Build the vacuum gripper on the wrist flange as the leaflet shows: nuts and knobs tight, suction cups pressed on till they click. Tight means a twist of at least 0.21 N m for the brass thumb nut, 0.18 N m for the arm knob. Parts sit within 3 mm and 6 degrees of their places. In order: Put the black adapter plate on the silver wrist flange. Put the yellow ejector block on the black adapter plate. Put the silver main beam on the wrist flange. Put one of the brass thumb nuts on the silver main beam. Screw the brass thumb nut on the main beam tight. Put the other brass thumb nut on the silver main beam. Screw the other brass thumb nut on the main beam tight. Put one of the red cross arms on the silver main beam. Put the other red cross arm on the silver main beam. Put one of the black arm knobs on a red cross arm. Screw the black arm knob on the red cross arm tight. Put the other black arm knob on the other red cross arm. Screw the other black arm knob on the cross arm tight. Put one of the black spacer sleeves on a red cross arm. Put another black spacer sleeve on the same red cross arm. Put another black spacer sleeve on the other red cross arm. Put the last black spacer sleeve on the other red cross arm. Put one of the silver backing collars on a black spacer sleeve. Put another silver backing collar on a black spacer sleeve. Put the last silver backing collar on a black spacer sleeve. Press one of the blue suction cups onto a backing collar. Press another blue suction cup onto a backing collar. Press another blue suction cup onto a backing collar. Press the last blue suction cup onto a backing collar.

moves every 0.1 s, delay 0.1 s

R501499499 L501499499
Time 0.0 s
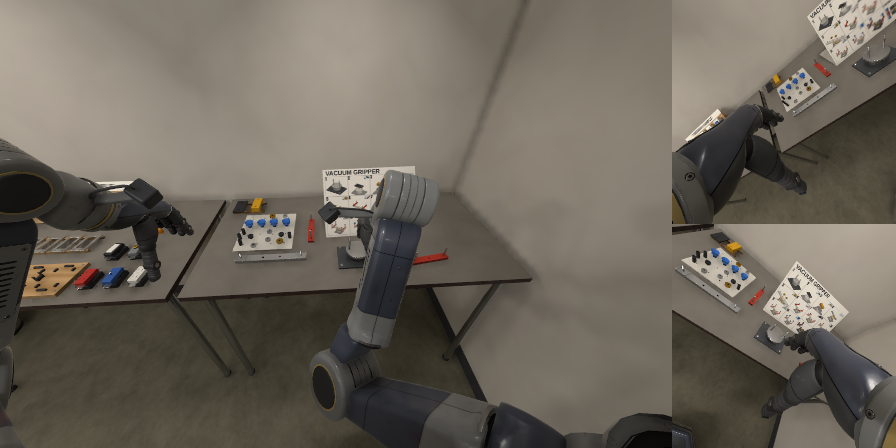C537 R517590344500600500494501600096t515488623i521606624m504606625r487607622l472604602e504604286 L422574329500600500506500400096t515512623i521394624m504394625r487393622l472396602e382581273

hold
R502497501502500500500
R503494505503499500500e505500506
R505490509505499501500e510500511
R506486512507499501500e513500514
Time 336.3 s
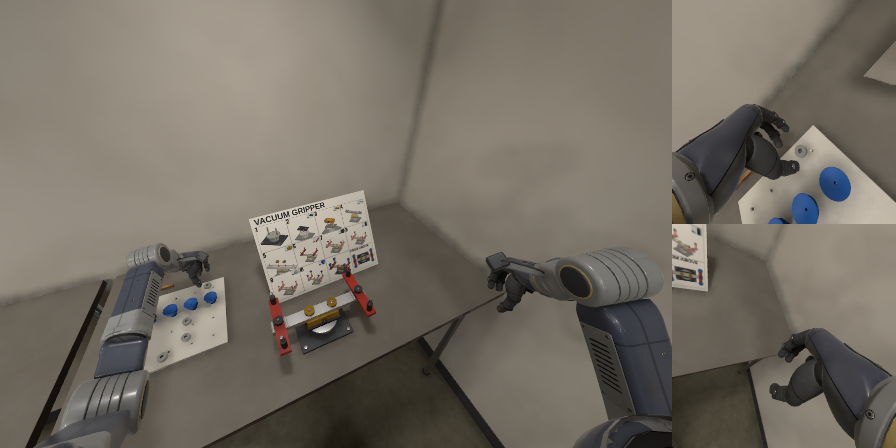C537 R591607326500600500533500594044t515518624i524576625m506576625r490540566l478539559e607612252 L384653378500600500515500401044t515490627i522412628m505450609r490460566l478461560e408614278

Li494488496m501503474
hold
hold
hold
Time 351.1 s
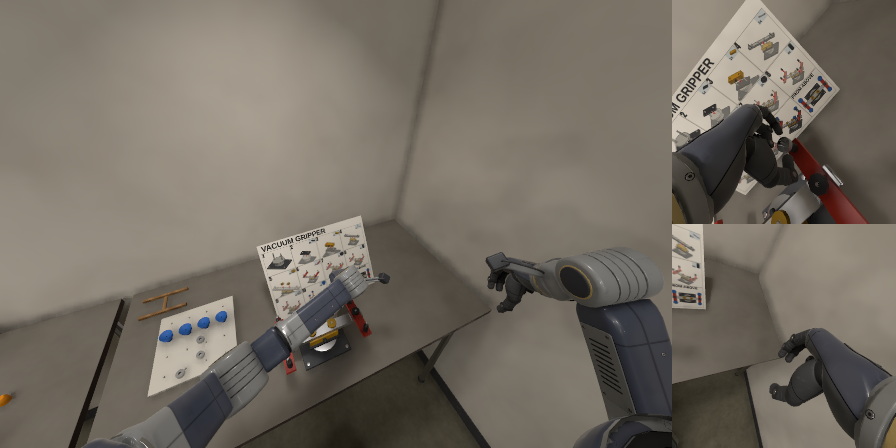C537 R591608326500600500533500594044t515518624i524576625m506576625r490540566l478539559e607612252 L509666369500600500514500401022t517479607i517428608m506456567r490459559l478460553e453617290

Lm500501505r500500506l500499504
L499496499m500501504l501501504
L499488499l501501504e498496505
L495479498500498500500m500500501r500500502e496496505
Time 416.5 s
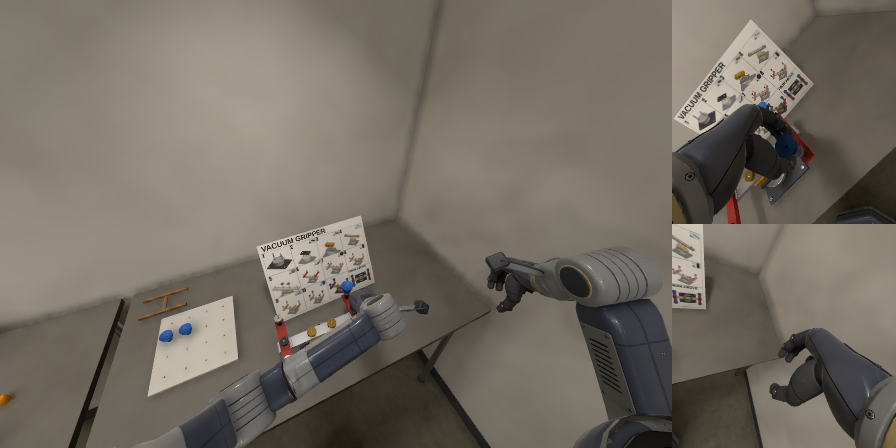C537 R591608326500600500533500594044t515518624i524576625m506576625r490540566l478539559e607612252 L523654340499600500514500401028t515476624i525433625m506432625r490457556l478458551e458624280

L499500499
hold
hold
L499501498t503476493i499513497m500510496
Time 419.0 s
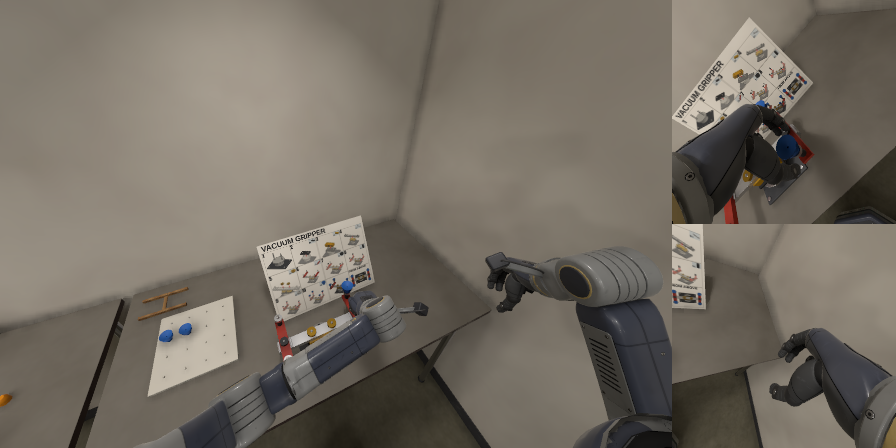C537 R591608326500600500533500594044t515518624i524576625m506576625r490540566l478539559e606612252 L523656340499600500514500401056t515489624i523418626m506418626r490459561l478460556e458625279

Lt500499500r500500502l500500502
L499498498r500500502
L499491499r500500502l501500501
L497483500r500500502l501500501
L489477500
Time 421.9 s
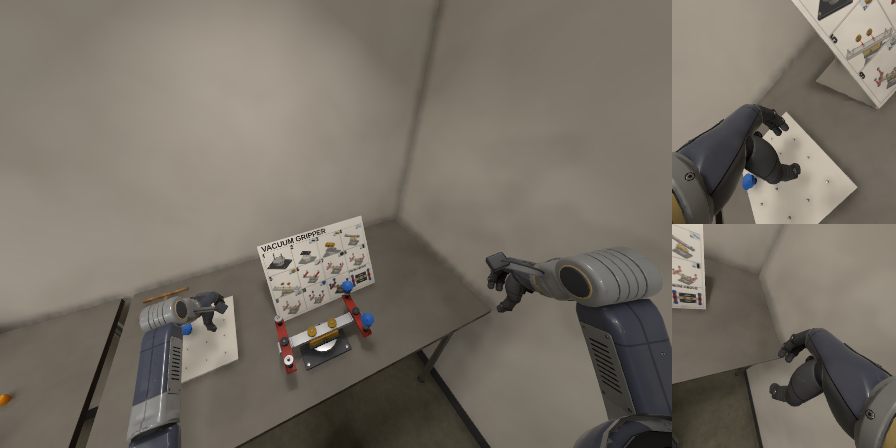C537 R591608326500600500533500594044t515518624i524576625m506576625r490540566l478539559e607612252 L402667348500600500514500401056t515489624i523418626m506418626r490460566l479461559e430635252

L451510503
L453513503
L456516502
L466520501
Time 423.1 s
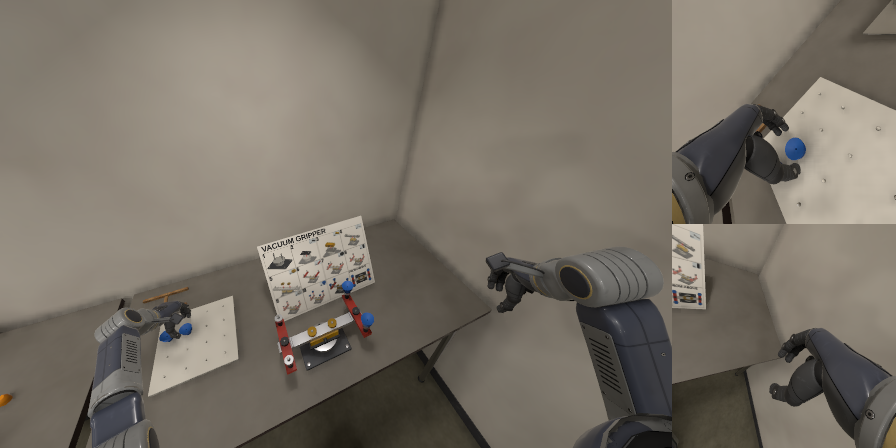C537 R591608326500600500533500594044t515518624i524576625m506576625r490540566l478539559e607612252 L369683350499600500514500401056t515489624i523418626m506418626r490460566l479461559e416627262

hold
hold
L501499499
hold
L501500499
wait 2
L501504499
L501510499
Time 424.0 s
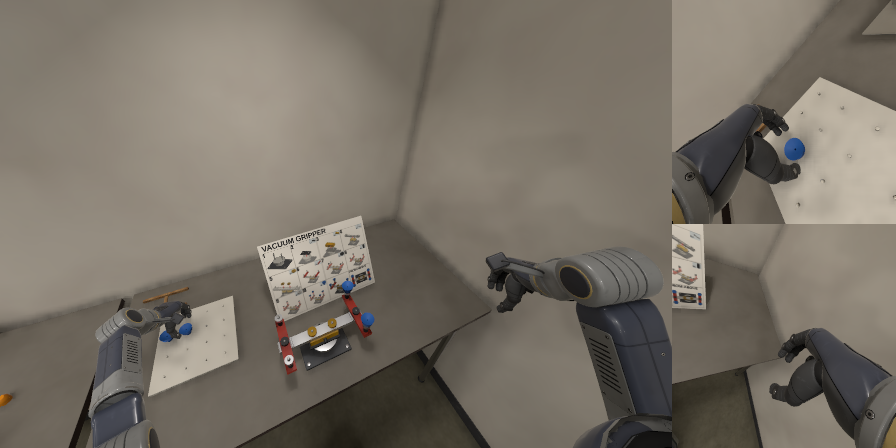C537 R591608326500600500533500594044t515518624i524576625m506576625r490540566l478539559e607612252 L369683350499600500514500401056t515489624i523418626m506418626r490460566l479461559e416627262

L501512499
L500510500
L500508500
L500506499
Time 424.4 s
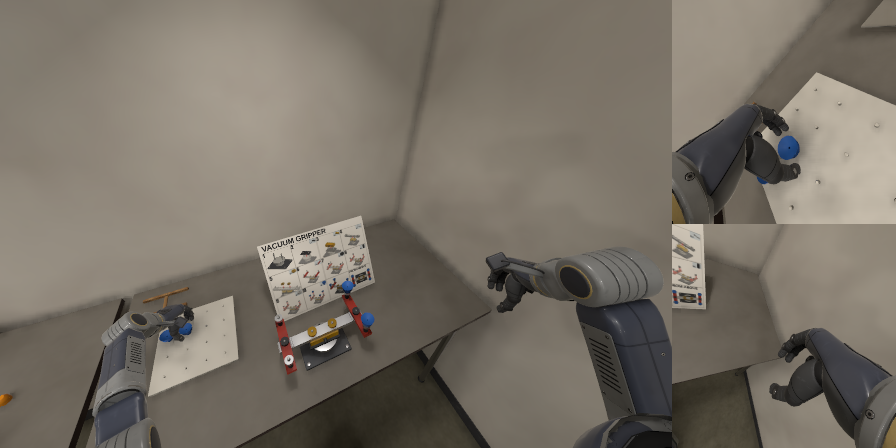C537 R591608326500600500533500594044t515518624i524576625m506576625r490540566l478539559e607612252 L370689351500600500514500401056t515489624i523418626m506418626r490460566l479461559e416627263

hold
hold
hold
Lt500492500i501508500m500509500
L500500499t500488500i501511500m500512500
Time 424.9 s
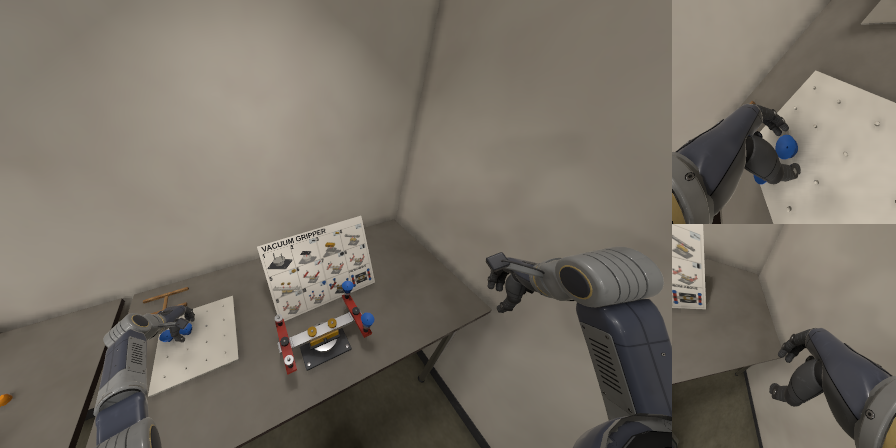C537 R591608326500600500533500594044t515518624i524576625m506576625r490540566l478539559e607612252 L370690351499600500514500401055t515488624i523418626m506418626r490460566l479461559e416627263

Lt500488500i500512500m500513500
Lt500490500i500512500m500511500
Lt500491500i500506500m500506500
Lt500499499i500502499m500502498
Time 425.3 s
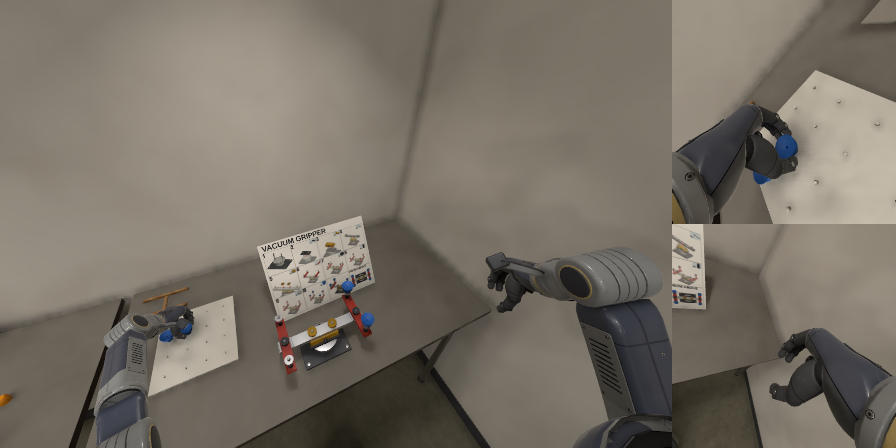C537 R591608326500600500533500594044t515518624i524576625m506576625r490540566l478539559e607612252 L370690351499600500514500401031t515478625i524432626m506432627r490460566l479461559e416627263

Lt501491497i499504498m500505497r500500498
Lt501483495i498508497m500509496r500500497l500500497
Lt502478495i498509498m500510497
Lt501480495r500500497l501500497
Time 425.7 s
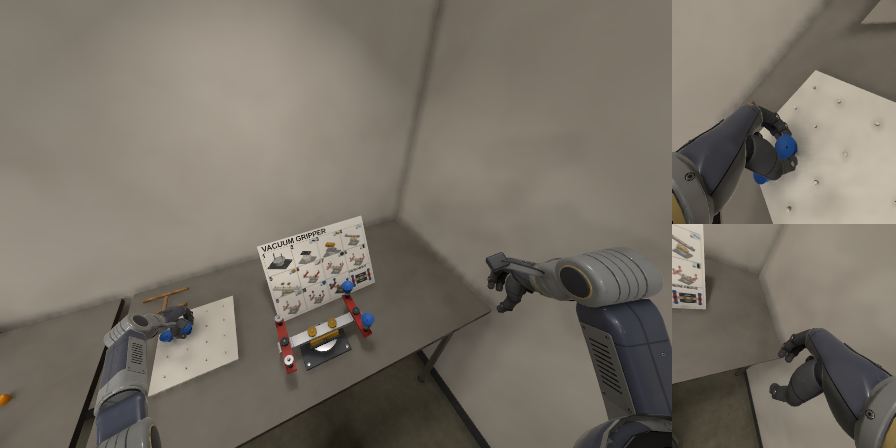C537 R591608326500600500533500594044t515518624i524576625m506576625r490540566l478539559e607612252 L370690351499600500514500401029t515477624i524433625m506432625r490460564l478460557e416627263

Li499510498r500500497l501499498
Lm499511496r500500497l501499498
Lr500500497l500500498
hold
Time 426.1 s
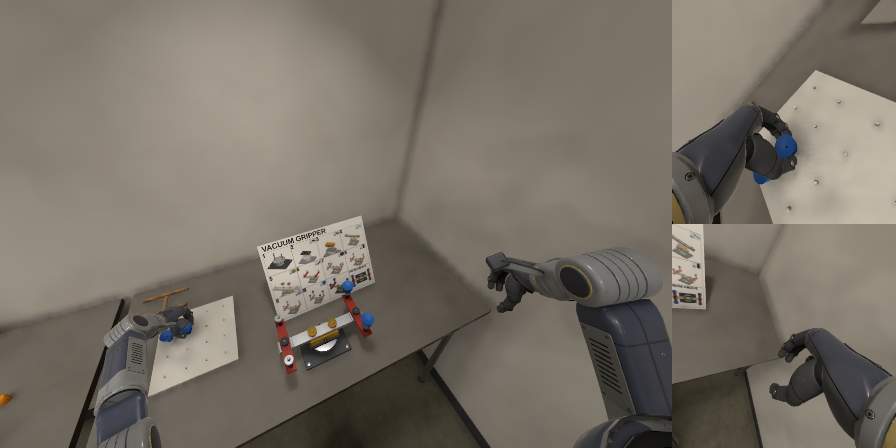C537 R591608326500600500533500594044t515518624i524576625m506576625r490540566l478539559e607612252 L370690351499600500514500401028t515476624i524433626m506432625r490460561l479460554e416627263

Lr500499497l500500498
L500494499
L500486499
L504477498r500499499l500499499
L512467498
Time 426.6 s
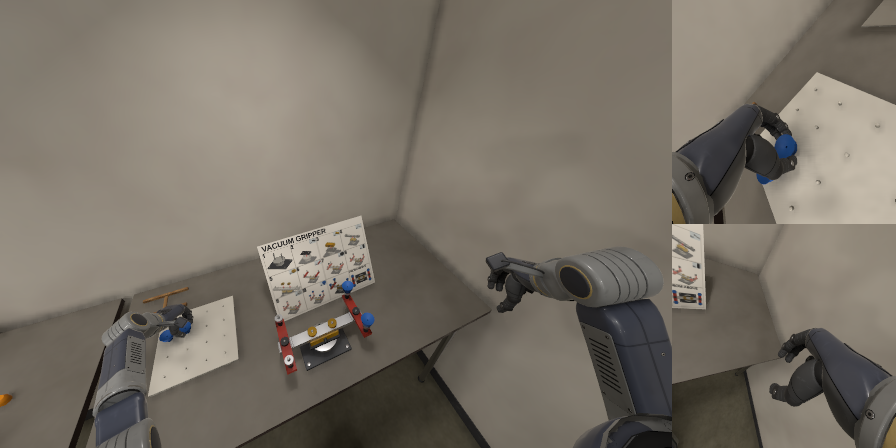C537 R591608326500600500533500594044t515518624i524576625m506576625r490540566l478539559e607612252 L370687351499600500514500401028t515476624i524433626m506432625r490459557l479460552e416627262

L524465498
L537469498m500510497r500499499l500499499
L546474497
L549477496
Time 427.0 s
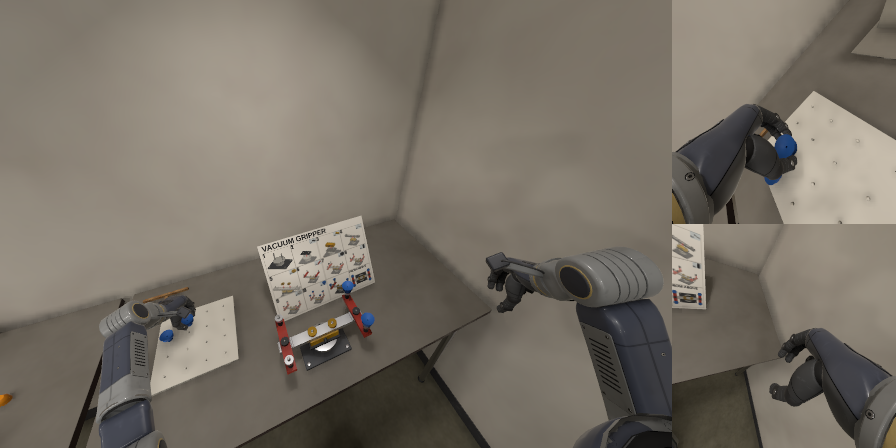C537 R591608326500600500533500594044t515518624i524576625m506576625r490540566l478539559e607612252 L380673350499600500514501401028t515476624i524433626m506432625r490458557l478458551e421631258

L549480496
L549481496
L549481496
L549479496e509503493
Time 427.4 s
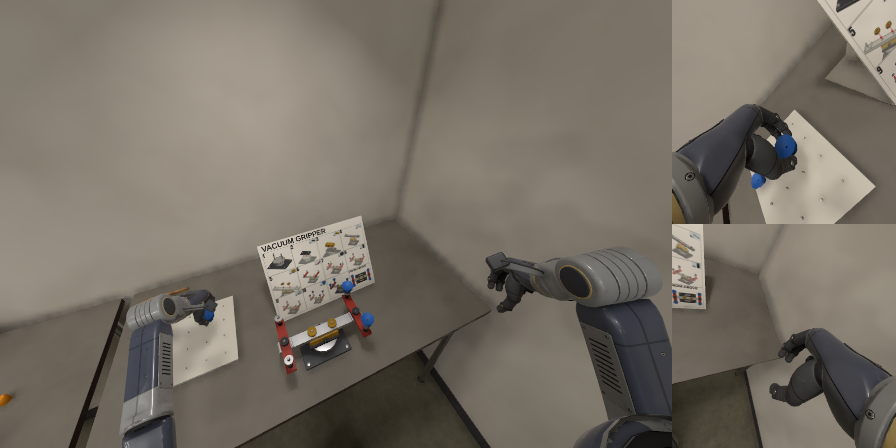C537 R591608326500600500533500594044t515518624i524576625m506576625r490540566l478539559e607612252 L401664349499600500514501401028t515476624i524433626m506432626r490458556l478458551e430634253

L550478496e506502496
L550479496
L550480497
L548482497
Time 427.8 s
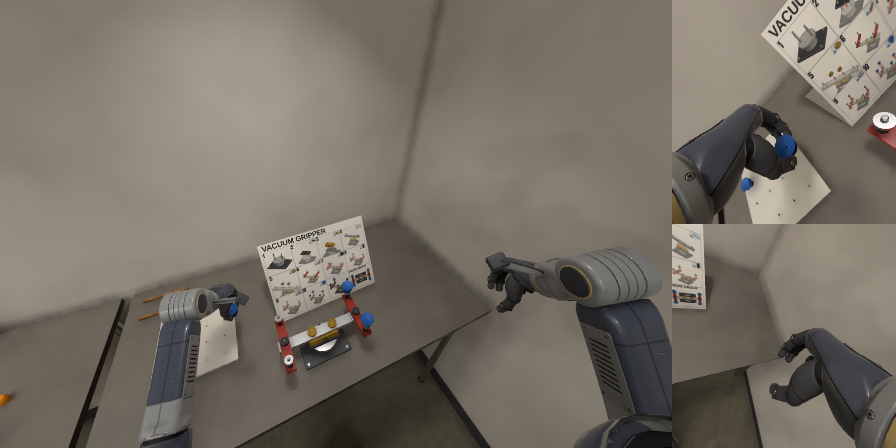C537 R591608327500600500533500594044t515518624i524576625m506576625r490540566l478539559e607612252 L423655347499600500515501401028t515476624i524433626m506432626r490458556l478458551e434636251

L547483496
L547485495
L543492495
L535502496
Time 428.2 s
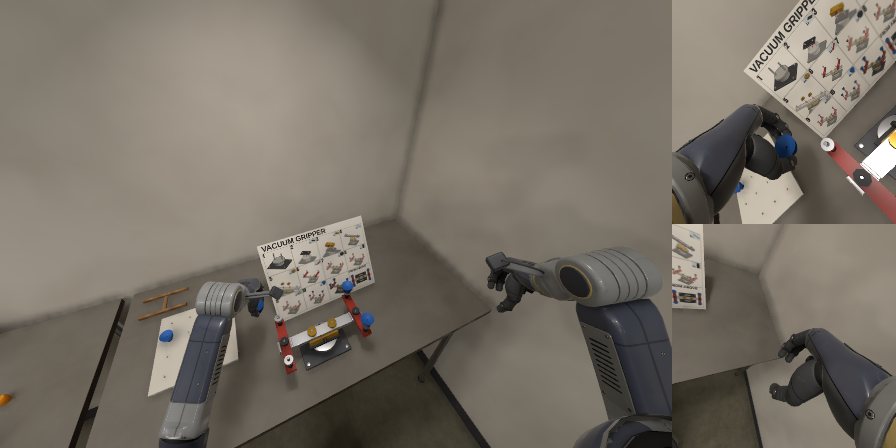C537 R591608327500600500533500594044t515518624i524576625m506576625r490540566l478539559e607612252 L444647346499600500514500401028t515476624i524433626m506432626r490458556l478458551e436635253

L522509498
L510513499
L502511499
L499505499
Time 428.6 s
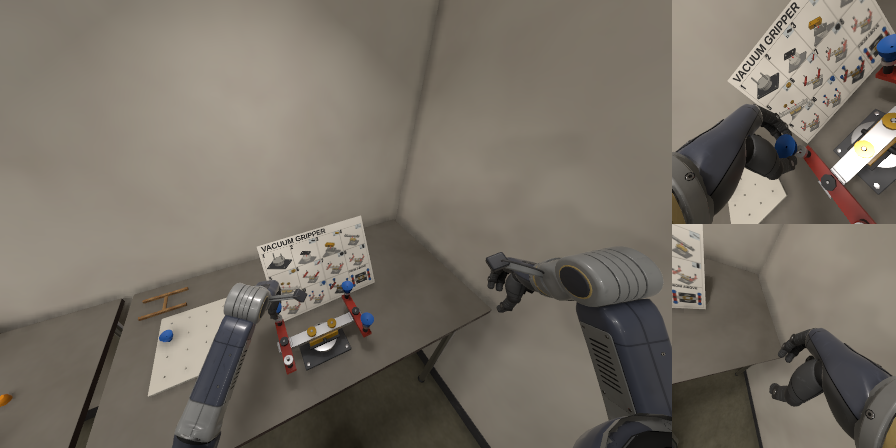C537 R591608326500600500533500594044t515518624i524576625m506576625r490540566l478539559e607612252 L455650345499600500514500401028t515476624i524433626m506432626r490458556l478458551e437636253

hold
hold
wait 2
L498500499
hold
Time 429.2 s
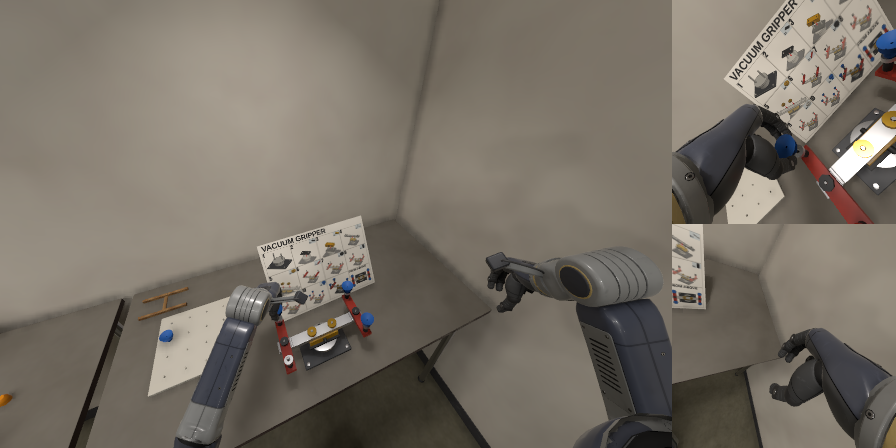C537 R591608326500600500533500594044t515518624i524576625m506576625r490540566l478539559e607612252 L455652345499600500514500401028t515476624i524433626m506432626r490458556l478458551e438636252

hold
L499499498
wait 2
L499502499
L500504499
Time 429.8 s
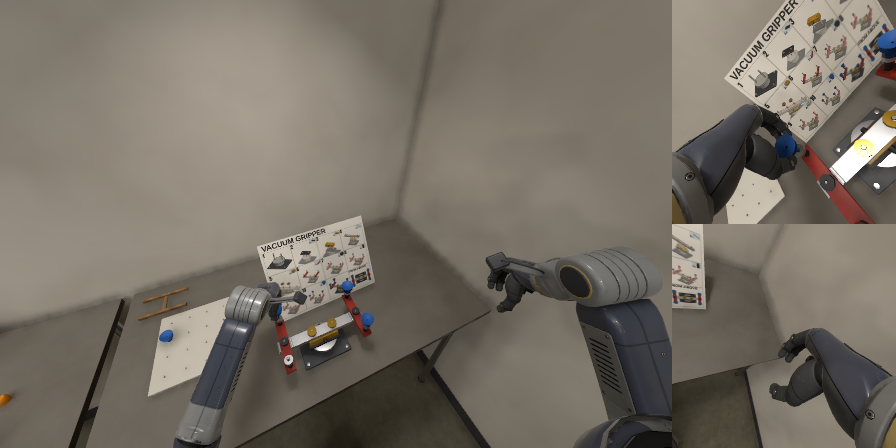C537 R591608326500600500533500594044t515518624i524576625m506576625r490540566l478539559e607612252 L455652345499600500514500401028t515476624i524433626m506432626r490458556l478458551e438636252

L500504499
L500503499
L499504499
L499504499
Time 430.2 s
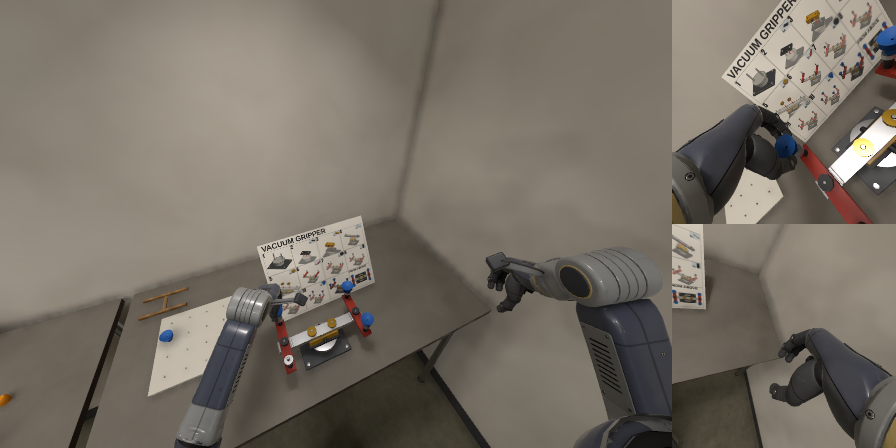C537 R591608327500600500533500594044t515518624i524576625m506576625r490540566l478539559e607612252 L455654345499600500514500401028t515476624i524433626m506432626r490458556l478458551e438636251

L499503499
hold
hold
hold
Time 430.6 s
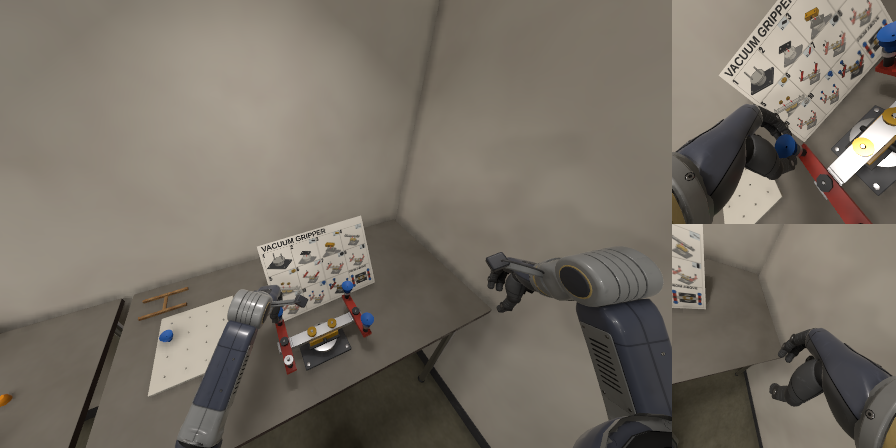C537 R591608326500600500533500594044t515518624i524576625m506576625r490540566l478539559e607612252 L455655345499600500514500401028t515476624i524433626m506432626r490458556l478458551e438636250

L499501499t503472491i498515495m500514495r499499500
L499503499t504467488i497518494m500516494
L499504499t504465487i497519494m500518493
L499505499
L499504499
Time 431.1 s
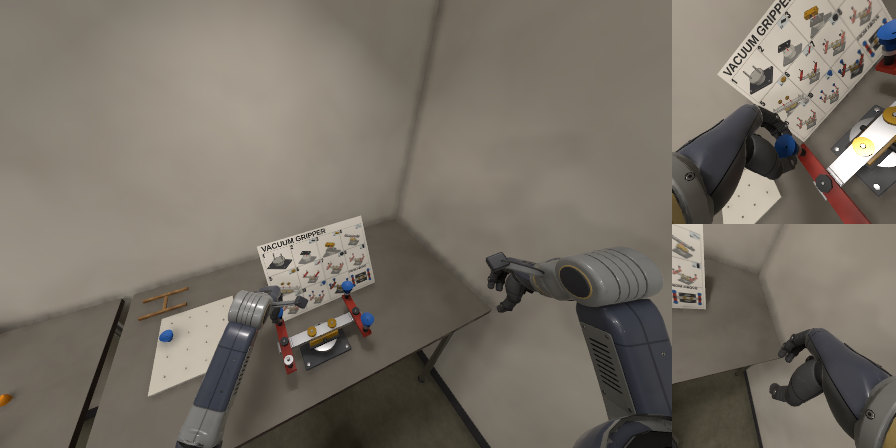C537 R591608327500600500533500594044t515518624i524576625m506576625r490540566l478539559e607612252 L455656345499600500514500401027t515476624i524434625m506433625r489457556l478458551e438636250

hold
L500499499
L500496499
L499496499
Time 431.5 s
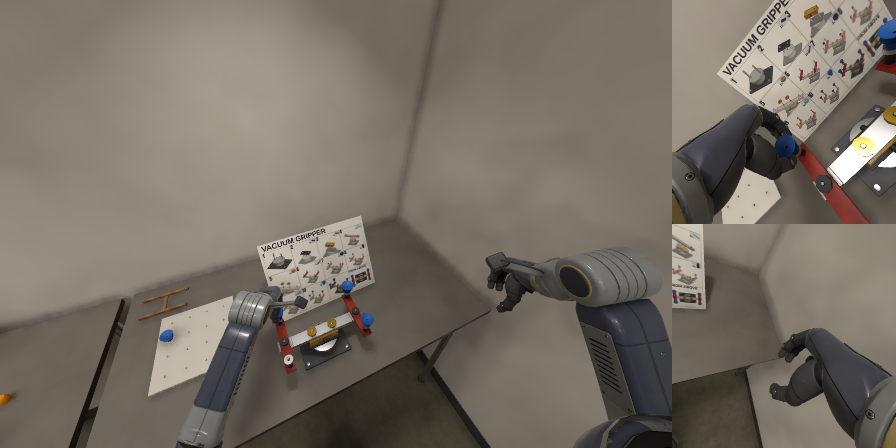C537 R591608327500600500533500594044t515518624i524576625m506576625r490540566l478539559e607612253 L455656345499600500514500401027t515476624i524434626m506433626r489457556l478458551e438636250

hold
hold
Lt502474492i498514496m499513495
Lt501491498i499505499m500505499
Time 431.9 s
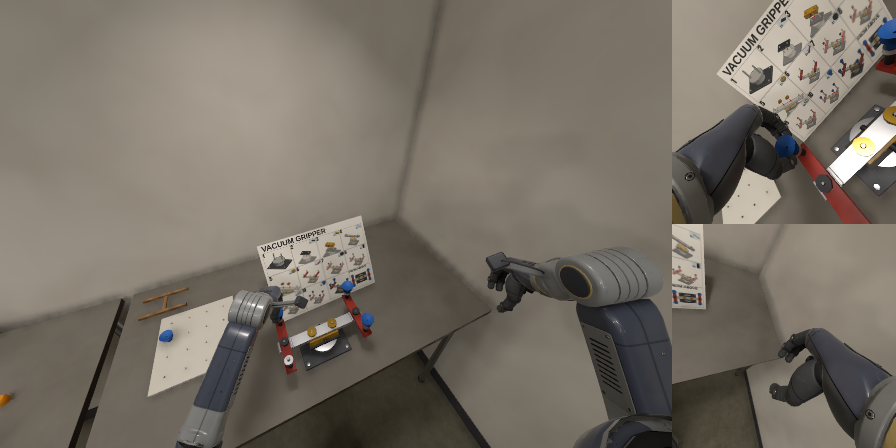C537 R591608326500600500533500594044t515518624i524576625m506576625r490540566l478539559e607612252 L455656345499600500514500401027t515476624i524434626m506433626r489457556l478458551e439636250

Lt500501500i500499500m500499500
Lt500502500i500498500m500498500
Lt500503499i500497499m500497499
Lt500503499i500496499m500496499
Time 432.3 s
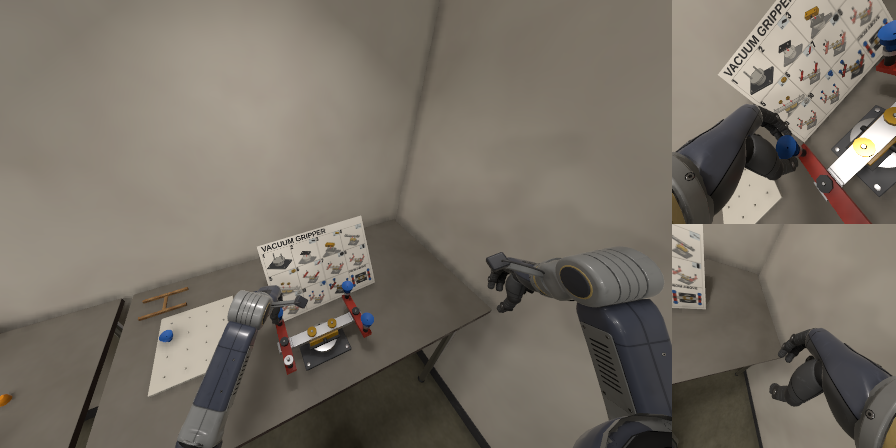C537 R591608326500600500533500594044t515518624i524576625m506576625r490540566l478539559e607612252 L455656345499600500514500401033t515479625i524431626m506430626r489457556l478458551e439636250

Lt500509499i500489499m500489499r500502503l501502503
Lt500510500i500488500m500488500r501503504l500501503
Lt500507501m500492500r500502506l501502505
Lt500502501l500501503
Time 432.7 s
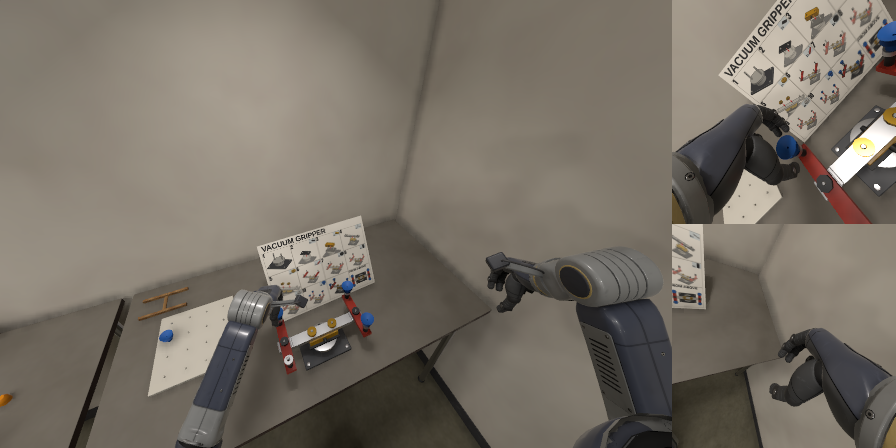C537 R591608327500600500533500594044t515518624i524576625m506576625r490540566l478539559e607612252 L455655345499600500514500401054t515488624i524419625m506419625r490460560l478459553e438636250

Lr500500502
Lr500500502l500500502
L500498498
L500491498r500500502
L497483499r500500502l501500502
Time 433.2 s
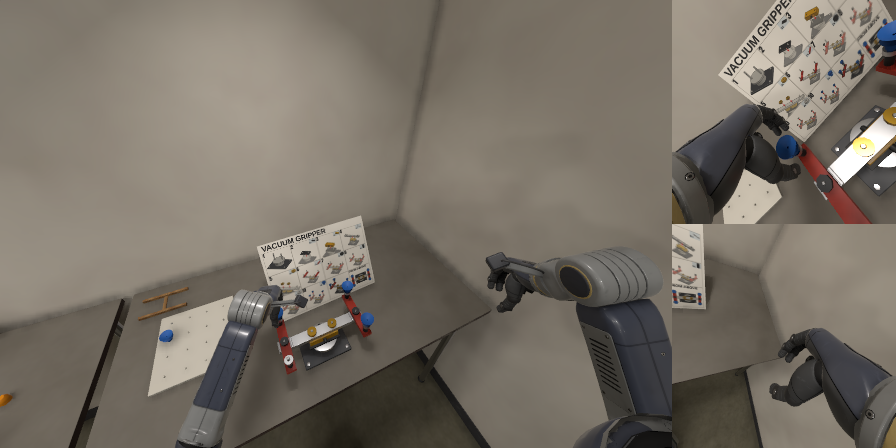C537 R591608327500600500533500594044t515518624i524576625m506576625r490540566l478539559e607612252 L455655345499600500514500401056t515489625i524418625m506417625r490460564l478460557e438636250

L486478499500499500500
L474479499500498500500
L461490499500497500500
L451503499500497500500
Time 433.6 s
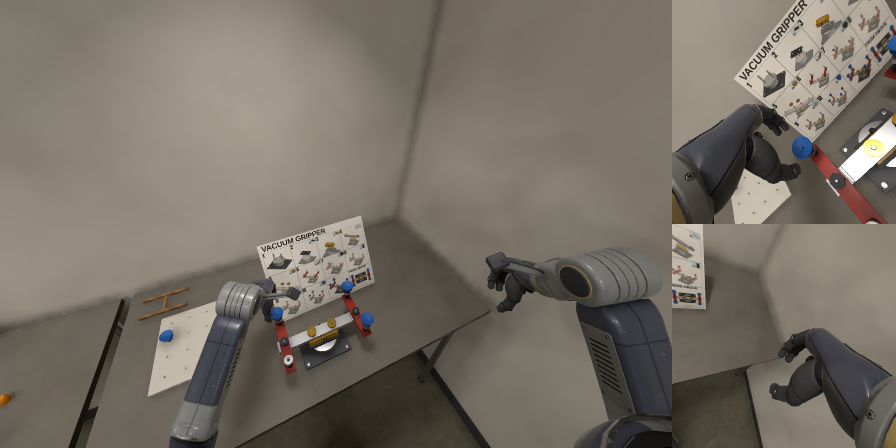C537 R591608327500600500533500594044t515518624i524576625m506576625r490540566l478539559e607612252 L450647345499600500516500401056t515489625i524418625m506417625r490460566l479461559e437635254

L447512498500496500500
L448515497500496500500
L449515497500497500500e494500495
L450515498500496500500
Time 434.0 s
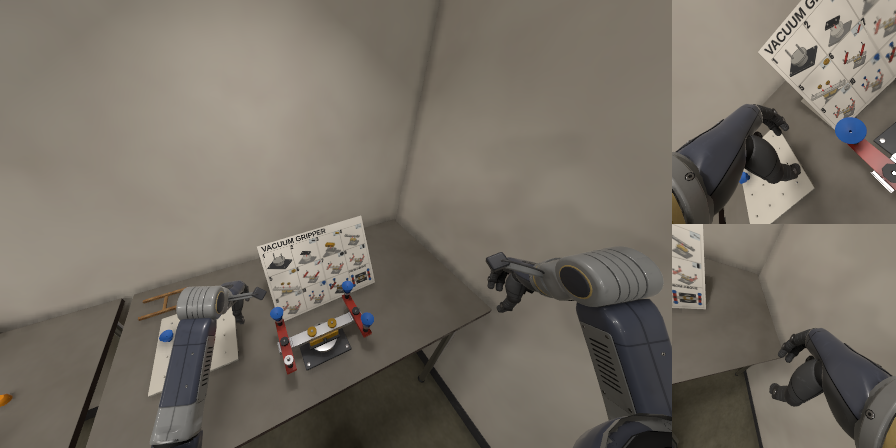C537 R591608326500600500533500594044t515518624i524576625m506576625r490540566l478539559e607612252 L428651345499600500521500402056t515489625i524418625m506417625r490460566l479460559e436636251

L450515499500496500500
L450515499501496500500
L449516499501496500500
L449517498500497501500
